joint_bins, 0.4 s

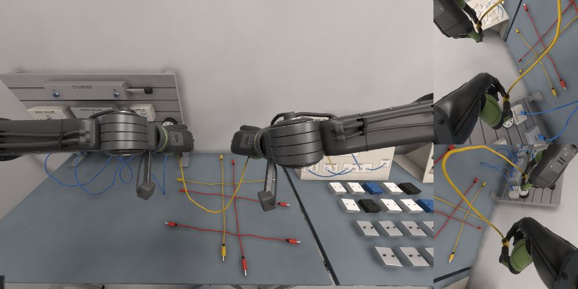R joints 124 39 -104 136 62 -73 26, 426 -111 1144, 57 -43 -70, 49 86 -13, 3, tips 17 33 106, 18 58 108, 7 45 63, -10 43 57, -22 42 51. L joints 110 48 -94 133 61 -71 6, 450 124 1135, 61 38 -70, -37 91 17, 3, tips 18 -34 106, 18 -58 108, 7 -45 64, -10 -43 57, -22 -42 51. Torso joints 464. Base. Head 0 40. Camera 107 -6 1442, 76 0 -65, 0 -100 0

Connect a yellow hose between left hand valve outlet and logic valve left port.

128 130 128 129 128 128 127 0 128 128 128 128 128 128 128 128 128 128 128 128 128 128 128 128 127 128 128 128 127 129 0 128 128 128 128 128 128 128 128 128 128 128 128 128 128 128 128 136 184 134 128 128
